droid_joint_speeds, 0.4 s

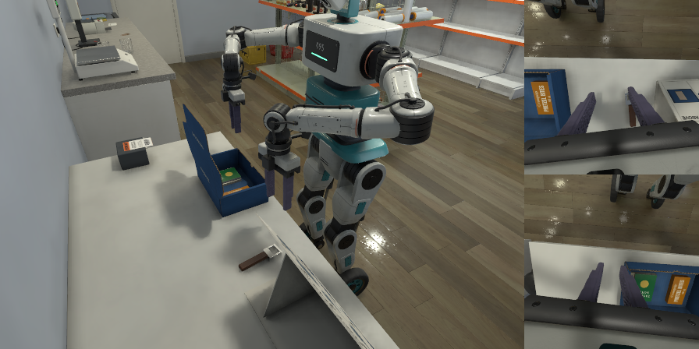R joints 83 42 -89 112 -96 89 -109, 410 -159 930, -1 -1 -100, 1 100 -1, 34. L joints 83 59 -92 106 83 -85 60, 438 299 914, -1 3 -100, -21 98 3, 68. Torso joints 409. Base. Camera 761 954 1522, -31 -75 -58, -92 39 -1

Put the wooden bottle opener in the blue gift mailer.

[0.01, 0.00, 0.01, 0.00, 0.01, 0.01, 0.00, 0.74, -0.02, -0.12, -0.13, -0.64, 0.00, 0.17, -0.51, 0.52, -0.006, 0.000, 0.000, 0.000]
